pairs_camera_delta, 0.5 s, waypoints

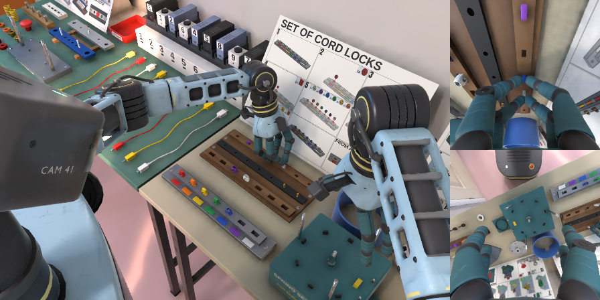R 197 108 636, 2 68 73, -40 -66 63, 112, tips 19 -66 131, 19 66 131, -19 66 131, -19 -66 131. L 132 18 1020, 26 81 52, 70 -53 47, 3, tips 18 8 131, 19 -11 130, -19 -6 131, -19 6 131. Base. Camera 791, -2 -68 -73

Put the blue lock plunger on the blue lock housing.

R: position x=+0 y=+0 z=+0 | L: position x=-10 y=-11 z=-32 rotation rx=-0.2 ry=+0.0 rz=+0.0 grip=-3 thumb thumb_x=+0 thumb_y=-5 thumb_z=-3 index index_x=+0 index_y=+7 index_z=-3 middle middle_x=+0 middle_y=+8 middle_z=-4 ring ring_x=+0 ring_y=-8 ring_z=-4 | base forward=+0 left=+0 turn_left=+0.0
